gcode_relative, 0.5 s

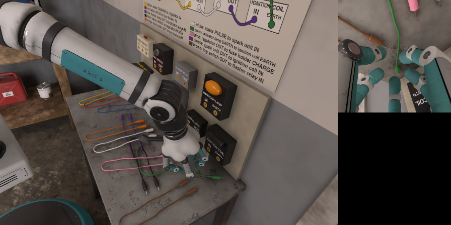R 491 -462 73, 32 -13 -94, 87 -35 35, 36, tips 0 -32 146, 23 -7 147, 14 19 147, -13 18 147, -23 -7 147. Base. Camera 145 -693 553, 59 55 -59, 71 -70 5

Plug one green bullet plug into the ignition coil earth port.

G91 G1 X1.5 Y0.4 Z-1.1 A0.5 B0.9 C-1.0 S25.2
M100 (thumb) 0.0 7.5 0.3
M100 (index) -4.7 1.0 0.0
M100 (middle) -2.2 -3.9 0.0
M100 (ring) 2.2 -1.7 0.2
M100 (little) 3.0 1.9 0.3
